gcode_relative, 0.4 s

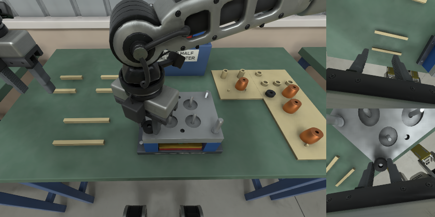R 298 32 123, 0 0 -100, -49 -87 0, 31. L 370 299 173, 0 -1 -100, 0 -100 1, 56. Base. Head 0 52. Camera 115 0 419, 62 0 -79, 0 -100 0

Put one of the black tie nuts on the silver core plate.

T1 G91 G1 X0.1 Y-0.2 Z-6.6 A0.0 B0.0 C0.0 S20.5
